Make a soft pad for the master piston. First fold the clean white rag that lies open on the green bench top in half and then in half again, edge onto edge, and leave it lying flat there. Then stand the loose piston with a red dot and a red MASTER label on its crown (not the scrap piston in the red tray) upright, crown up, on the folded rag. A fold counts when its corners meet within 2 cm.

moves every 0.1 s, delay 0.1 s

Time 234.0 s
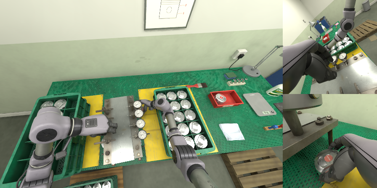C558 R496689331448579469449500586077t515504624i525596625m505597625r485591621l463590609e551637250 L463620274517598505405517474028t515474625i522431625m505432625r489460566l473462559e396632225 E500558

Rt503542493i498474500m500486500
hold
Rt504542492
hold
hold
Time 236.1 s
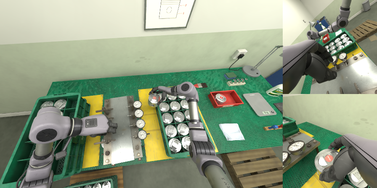C558 R524651336448579469449500586076t515504625i525595625m505596625r485590622l463590609e570632255 L463620274517598505405518474028t515474625i522431625m505432625r489460566l473462559e396632225 E500558

R500499500
hold
B500499500
B499493499
B496480497
B493464494
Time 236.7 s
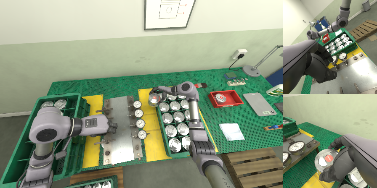C558 R524651336448579469449500586076t515504625i525595625m505596625r485590622l463590609e571632255 L463620274517598505405517474028t515474625i522431625m505432625r489460566l473462559e396632225 E500558

B490451492
B489444491
B489442491
B489444491
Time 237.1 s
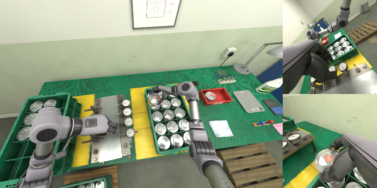C558 R524651336448580469449500586076t515504625i525595625m505596625r485590622l463590609e570632255 L463620274517598505405518474028t515474625i522431625m505432625r489460566l473462559e396632225 E500558

B490450492
B492461494
B496476496
hold
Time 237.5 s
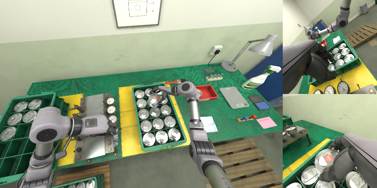C558 R525651336448580469449500586076t515504625i525595625m505596625r485590622l463590609e570632255 L463620273517598505405518474028t515474625i522431625m505432625r489460566l473462559e396632225 E500558

hold
hold
hold
hold
